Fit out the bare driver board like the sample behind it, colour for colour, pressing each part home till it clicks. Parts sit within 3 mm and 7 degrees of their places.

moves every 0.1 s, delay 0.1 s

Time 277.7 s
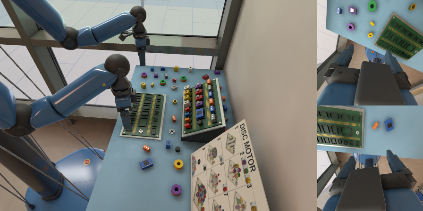C546 R468638374500600500518500402094e399602341 L476638475500600500518500402094e401595451

hold
B501501499
B505505496
L500500500 B510510493
B515515490
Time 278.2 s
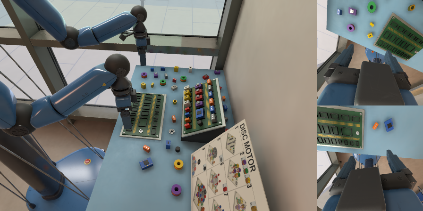C546 R468638374500600500517500401094e399603342 L477638475500600500517500401094e402595452

B519519486
B523524483
B527527481
B530530478
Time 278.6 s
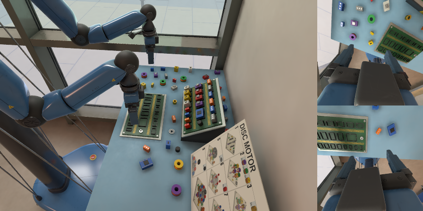C546 R476638380500600500513500401094e404602349 L489638480500600500513500401094e411595459

B532531476
B534533475
B535535475
B536536474
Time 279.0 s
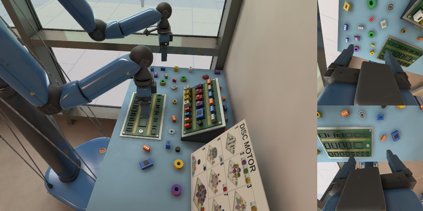C546 R487638387500600500505500400094e413602362 L508638486500600500505500400094e428595471

B536535474
B535534475
B532532477
B530530478
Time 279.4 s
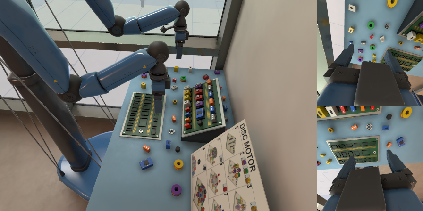C546 R500638395500600500497500400094e424602375 L529638492500600500497500400094e448595483

B527527480
B524523483
B520520486
B515516488
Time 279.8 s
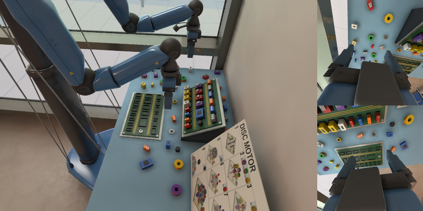C546 R510638399500600500492500400094e434602384 L544638495500600500492500400094e464595491

B510511492
B506506496
hold
hold
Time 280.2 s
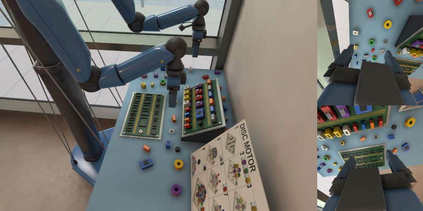C546 R514638401500600500490500401094e438602388 L550638496500600500489500401094e471595494

hold
hold
hold
hold
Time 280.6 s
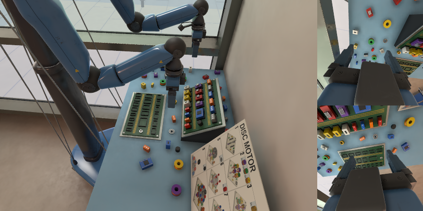C546 R513638400500600500490500401094e438602388 L549638495500600500490500401094e471595494

R501504502500500500460
R501508503500500500460
R501512504500499500460
R503516506500497500500
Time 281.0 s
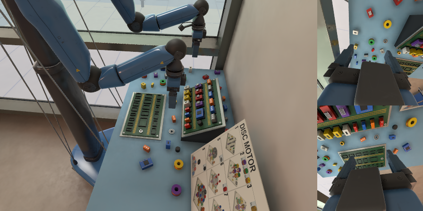C546 R514641401500600500490500401094e438602389 L549638495500600500490500401094e471595494

R504521508500496500460
R504526510500495500466
R505530510500492500500
R506532510500490499500
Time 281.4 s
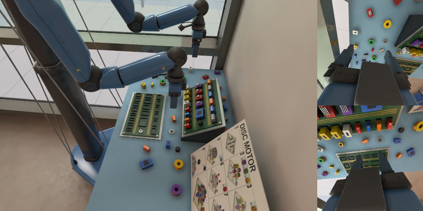C546 R515651405499600500497500400044e438602389 L549638495500600500490500401094e471595494

R506532509500490499500
R505531508501490500500
R504529507501491500500
R503527505500493499500
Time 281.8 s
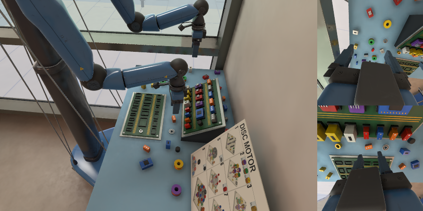C546 R518665409499600500512500401044e440602390 L549638495500600500490500401094e471595494

R501524503
R499521501
R499518500
R499517500
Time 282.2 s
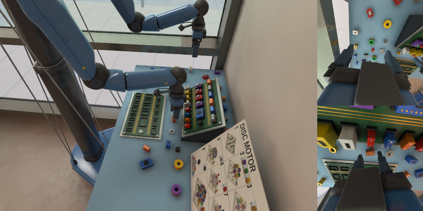C546 R518676410500600500517500401044e442601391 L549638495500600500490500401094e471595494

R499514500
R500511500
R500509500
R500507500
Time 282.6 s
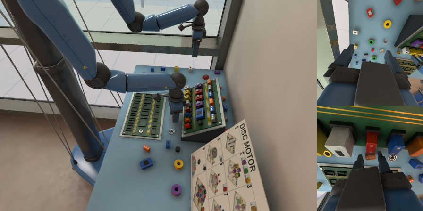C546 R518682410500600500517500401044e443601392 L549638495500600500490500401094e471595494

hold
hold
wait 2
R500500500500499500460
R500500500500499500460
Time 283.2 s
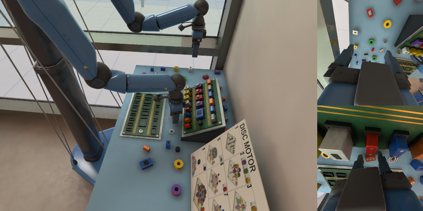C546 R518683410500600500517500401044e444601392 L549638495500600500490500401094e471595494

R500500500500500500460
hold
hold
R500499500500500500469
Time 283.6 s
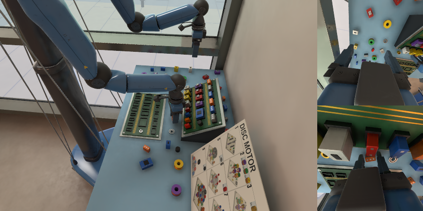C546 R518684410500600500517500401031e444601392 L549638495500600500490500401094e471595494

hold
hold
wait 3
R500496500
R499491501
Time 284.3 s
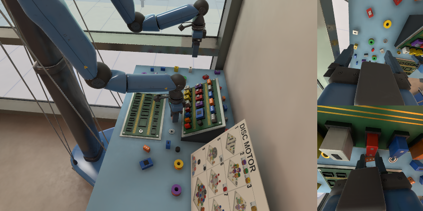C546 R518683410500600500517500401029e444601392 L549638495500600500490500401094e471595494

R498486503500501500500
R496483507500502500500
R492485515500503500500
R488489523500504500500
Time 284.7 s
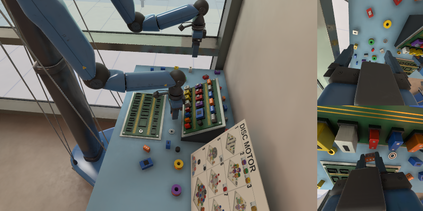C546 R518678412501600500516500401029e442601392 L549638495500600500490500401094e471595494

R486492530500506500500
R484495534500508501500
R483498534500508501500
R484499534501508500500
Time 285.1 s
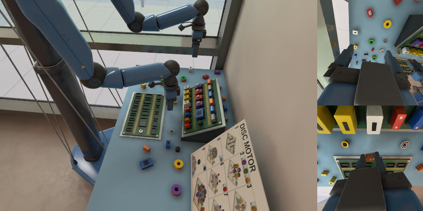C546 R511674424500600499507499400029e439602394 L549638495500600500490500401094e471595494

R485500531501507500500
R486501529500506500500
R487502526500506500500
R489501524501505500500
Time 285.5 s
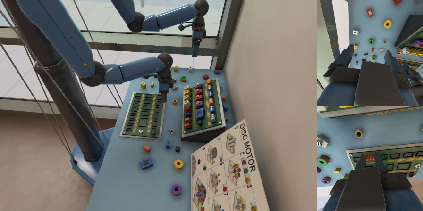C546 R505674438500600499496499400029e438602397 L549638495500600500490500401094e471595494

R491501521501503500500
R493502517500503500500
R494504513
R495506509500501500500
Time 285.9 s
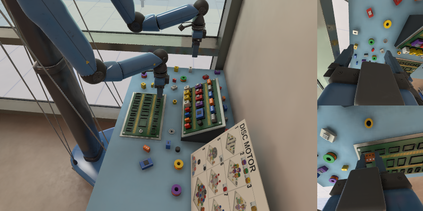C546 R501675447500600499489499401029e438601400 L549638495500600500490500401094e471595494

R497507505
R499506502
R500504500
hold
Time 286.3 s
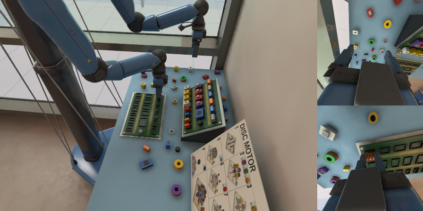C546 R499678450500600499488499401029e439601401 L549638495500600500490500401094e471595494

hold
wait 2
R501500500
R501499501
R501499501500501500500
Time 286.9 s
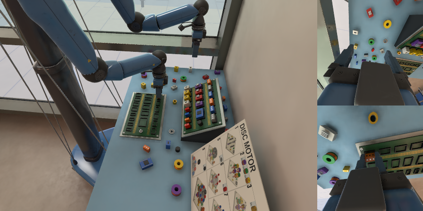C546 R499678450500600499489499401029e439601401 L549638495500600500490500401094e471595494

hold
hold
hold
R500500499
hold
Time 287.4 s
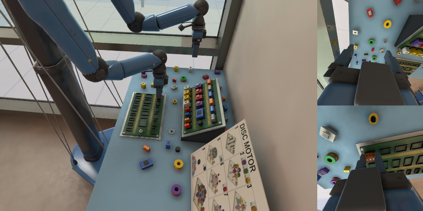C546 R500678450500600499488499401029e439601401 L549638495500600500490500401094e471595494

R500501499
R500502500
hold
R500501500
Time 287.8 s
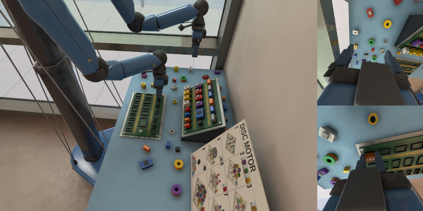C546 R500679450500600499488499401029e439601401 L549638495500600500490500401094e471595494

R500502500
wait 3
R500502500
R500503500
R500504500
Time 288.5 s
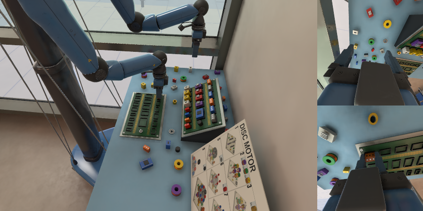C546 R500679450500600499488499401029e439601401 L549638495500600500490500401094e471595494

hold
R499504500
R499505500
hold
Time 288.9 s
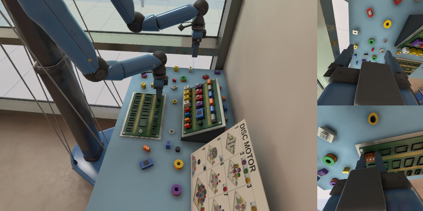C546 R500680450501600499488499401029e439601402 L549638495500600500490500401094e471595494

hold
hold
R500503500
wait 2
R499503500
R499504500
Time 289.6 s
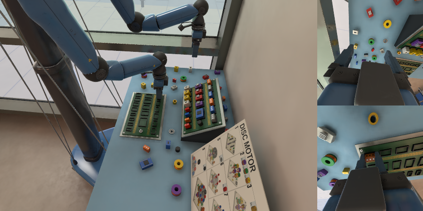C546 R500680450501600499488499401029e440601402 L549638495500600500490500401094e471595494

R499505500
R500505499
R500506499
hold
R500507500
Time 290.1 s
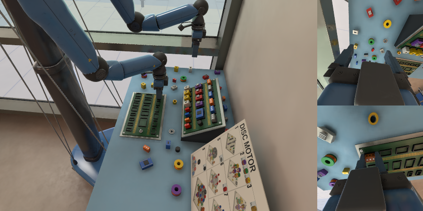C546 R500681450500600499488499401029e440601402 L549638495500600500490500401094e471595494

hold
hold
R500505499
R500503499
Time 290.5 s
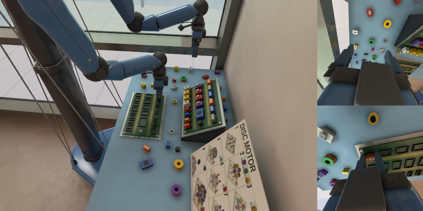C546 R500681450500600499488499401029e440600402 L549638495500600500490500401094e471595494

R499502499
R499500499
R499499500
R499498500
